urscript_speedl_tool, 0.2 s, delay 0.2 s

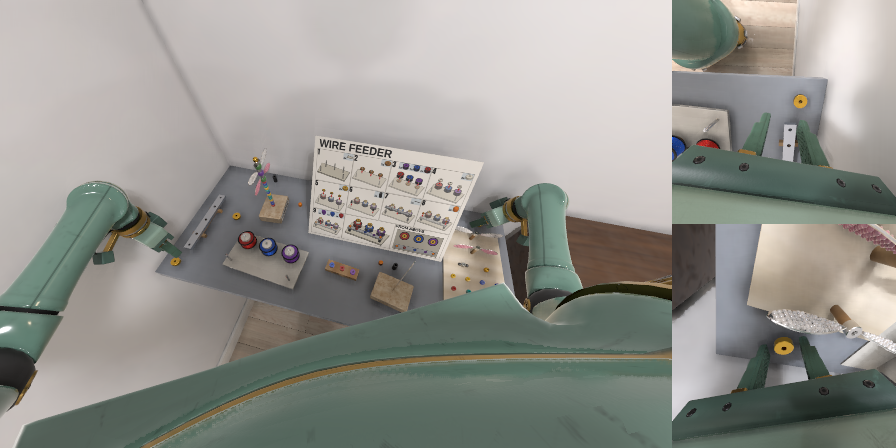R 476 623 397, -12 94 32, -94 0 -34, 42. L -450 549 262, 0 100 0, -91 0 42, 38. Base. Head -15 58. Camera 641, 0 85 53, 100 0 0

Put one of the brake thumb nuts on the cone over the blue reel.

speedl(in_tool([-0.001, -0.001, 0.002, 0.00, 0.00, 0.00]), a=5) # right
rq_move(255) # right
speedl(in_tool([0.000, 0.000, 0.000, 0.00, 0.00, 0.00]), a=5) # left
rq_move(167) # left
set_base([0.000, 0.000, 0.00])
set_head([0.00, 0.00])
